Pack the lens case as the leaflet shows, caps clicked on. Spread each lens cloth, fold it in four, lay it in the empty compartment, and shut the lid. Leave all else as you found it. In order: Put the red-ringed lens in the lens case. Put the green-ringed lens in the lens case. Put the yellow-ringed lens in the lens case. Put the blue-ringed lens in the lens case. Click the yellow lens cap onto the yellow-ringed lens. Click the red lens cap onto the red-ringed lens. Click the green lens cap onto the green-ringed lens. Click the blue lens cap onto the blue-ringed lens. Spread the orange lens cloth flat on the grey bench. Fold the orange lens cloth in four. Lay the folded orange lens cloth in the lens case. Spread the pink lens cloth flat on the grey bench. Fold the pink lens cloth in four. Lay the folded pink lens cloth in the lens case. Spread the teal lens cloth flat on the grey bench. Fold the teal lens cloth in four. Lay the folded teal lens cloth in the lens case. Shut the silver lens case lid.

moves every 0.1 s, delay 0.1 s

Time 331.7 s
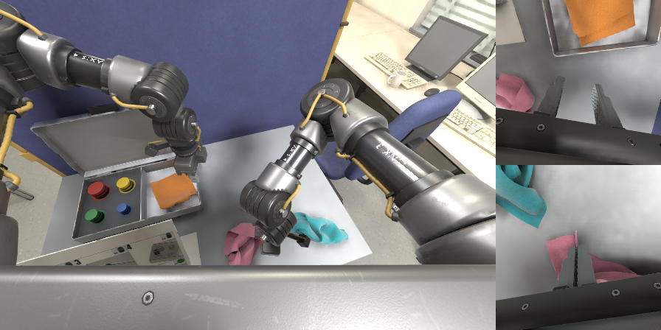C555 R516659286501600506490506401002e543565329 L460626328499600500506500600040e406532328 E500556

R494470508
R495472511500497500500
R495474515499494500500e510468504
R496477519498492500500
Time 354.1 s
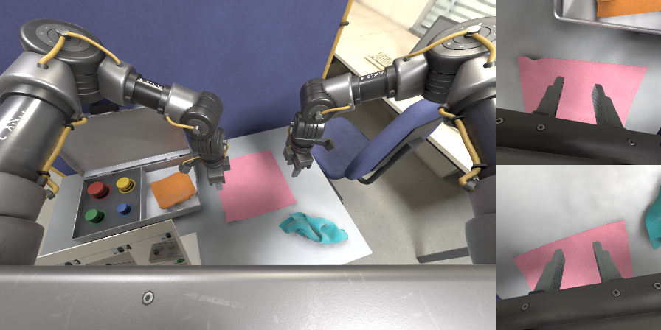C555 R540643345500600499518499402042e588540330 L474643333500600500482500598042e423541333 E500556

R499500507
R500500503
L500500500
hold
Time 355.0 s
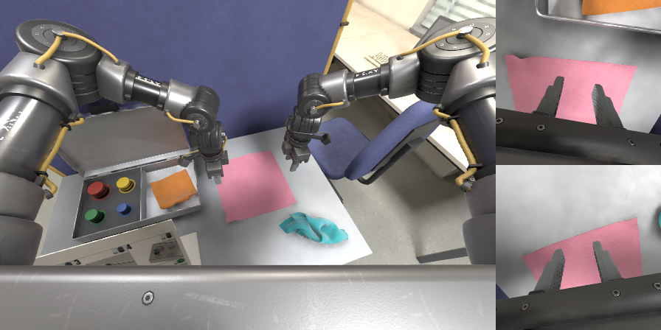C555 R540644349500600500518500402042e587541330 L474644336500600500481500598042e422542333 E500556

R489531507500495500500 L500531499500495500500
R488536507500495500500 L500535498500495500500
R489534507500495500500e479522503 L499534498500495500500
R491525505501496500500e483515502 L500526497501496500500
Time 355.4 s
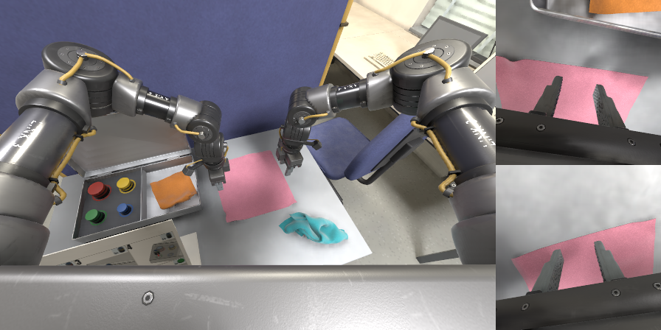C555 R536657351500600499525499403046e579552332 L474657335499600500475500597046e424554333 E500556

R494517503501497500500e489512501 L500518498501497500500
R498511501 L500511499500499500503
R499509500500499501503 L500509500
R500508500500500500500 L500508499500500500495
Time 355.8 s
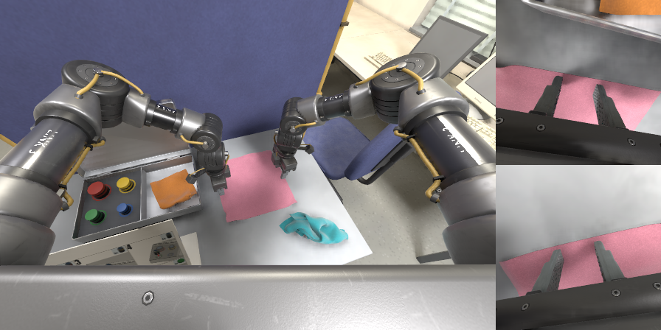C555 R534664352500600500528500404046e576556332 L474664335499600500472500596049e425558333 E500556

R500506500 L500506500
R500504500500500500495 L500504500
R500503500 L499504500
R500503500500500500493
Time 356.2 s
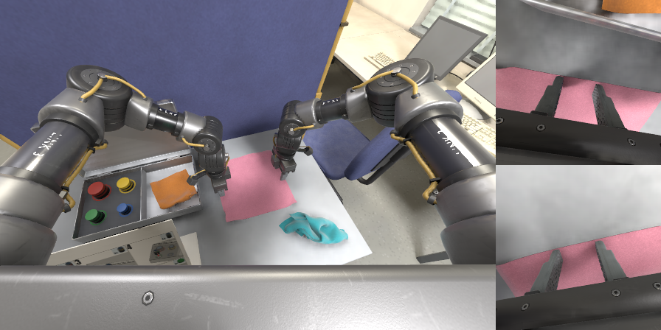C555 R534666353500600500528500404044e576557332 L474666335499600500472500596043e425560333 E500556

hold
hold
R501503501500500500495 L499504500500500500493
hold
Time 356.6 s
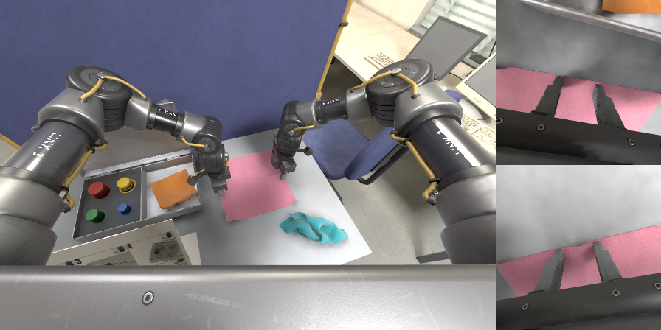C555 R533666353500600500528500404042e576557332 L474666335500600500472500596043e425560333 E500556

hold
hold
R501503500500500500494 L499504501500500500495
hold
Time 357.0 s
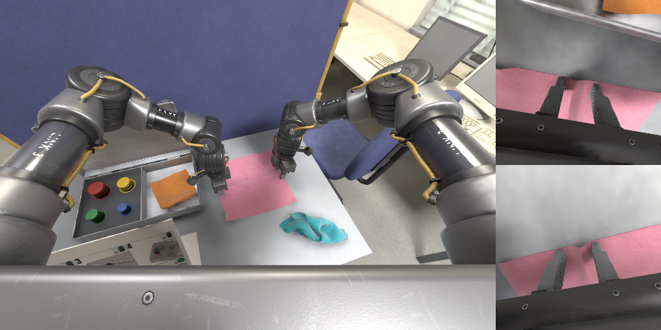C555 R534666353500600500528500404032e576557332 L474666335500600500472500596032e425560333 E500556

R501502501
hold
R500502501499500500494 L499504500500500501493
R500503500
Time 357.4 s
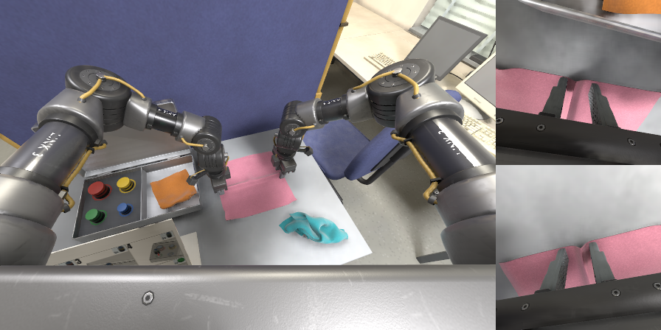C555 R534666353500600500528500404026e576557332 L473666335500600500472500596026e425559333 E500556

L500504500
hold
hold
R501503500500500499495 L500504500500500500495
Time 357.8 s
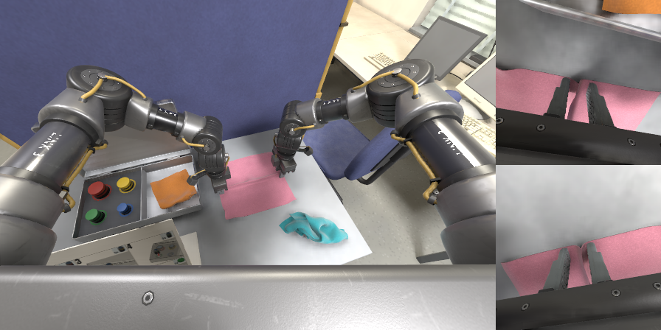C555 R534666353500600500528500404025e576557332 L474666335499600500472500596025e425559333 E500556

hold
L499503501
R500502501
R500502501500500500494 L499504501500500500494
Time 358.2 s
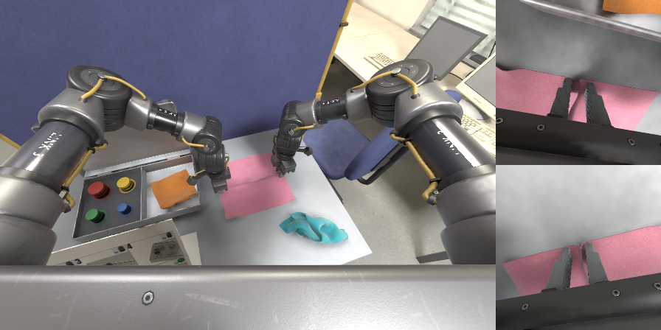C555 R534666353500600500528500404021e576557332 L474666335500600500472500596021e425559333 E500556

R500503501
R501503500
hold
R501503500499500500495 L499503500500499500495
R501502500
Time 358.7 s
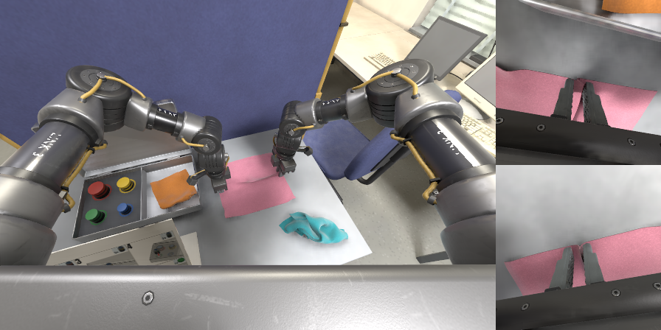C555 R533666353500600500528500404015e576557332 L474666335500600501472499596015e425560333 E500556

R501502500500500500496 L499503501500500500496
Le504497501
L499502501500500500503
hold
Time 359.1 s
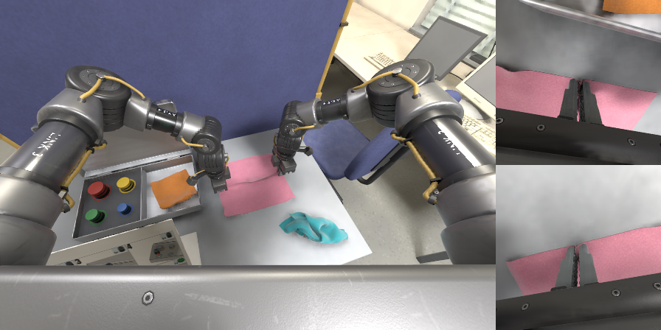C555 R534665353500600500528500404005e576557332 L474665335500600501472499596005e425558333 E500556

R500501501 L500502501500500500495
L500502500
L500501500
R500500500500500500495
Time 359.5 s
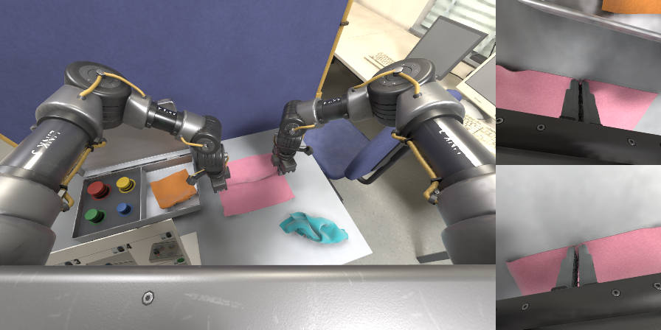C555 R534665353500600500528500404004e576557332 L474665335500600501472499596002e425558333 E500556

hold
hold
hold
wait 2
R500495500 L500496500
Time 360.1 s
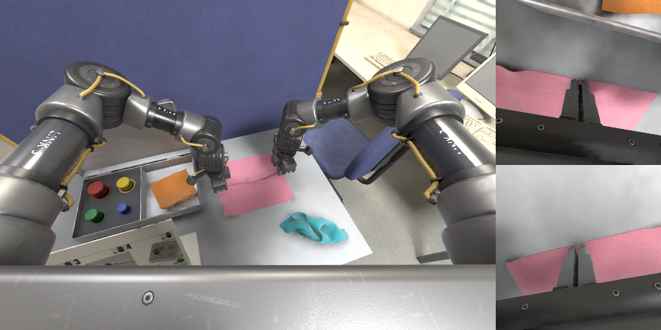C555 R534665352500600500528500404002e576556332 L473665335500600501472499596002e425558333 E500556

R501490500 L500491500
R501483501 L500483499
R501479500 L500478499
R500475500 L500475500
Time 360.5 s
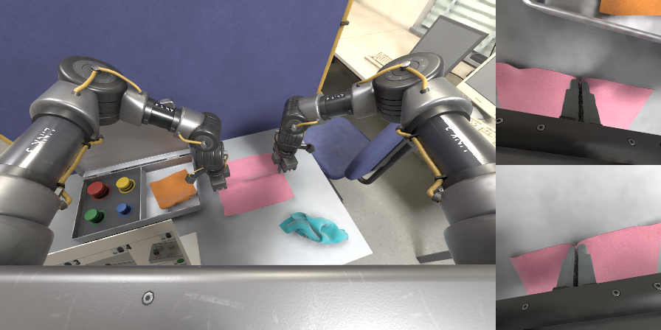C555 R534659352500600500528500404002e578552332 L473660334500600501472499596002e424554333 E500556

R499474501e502479501 L500475500500499501500
R498475502500499500500e501479500 L500476499
R498476503501498500500e503480500 L500476499501498501500
R499476502e504481499 L499476499
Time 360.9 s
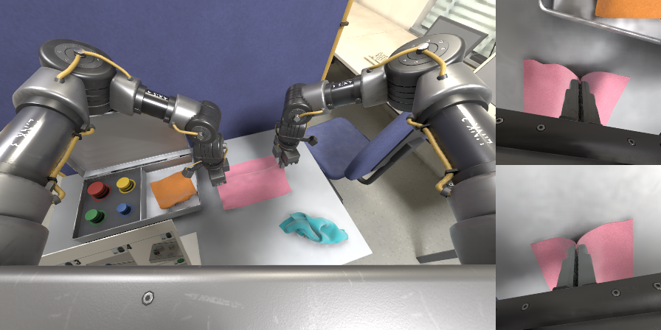C555 R533650353500600501529501404002e579545332 L473650334499600501470499595002e423547333 E500556

R498475503501498501500e504480498 L499475500502498500500
R498477503501498501500 L499477499
R497477506502498500500 L498476500502498501500
R495477508502496500500 L498477501502496501500
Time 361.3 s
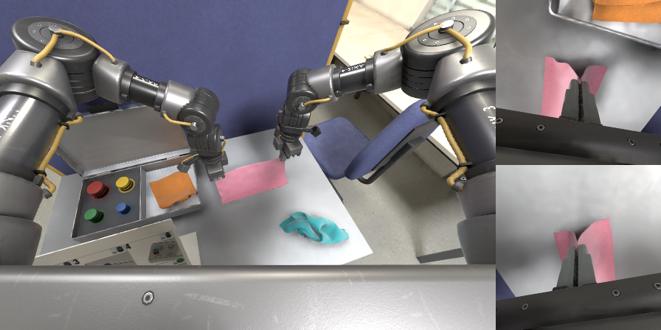C555 R533640355499600503532503405002e580537331 L473640334499600504468496595002e422539332 E500556

R494480510501495501500 L498480500502495501500
R492481513502494501500 L497481501501494501500
R491483514502494501500 L496483501501494501500
R489486515502493501500 L496486503502493501500
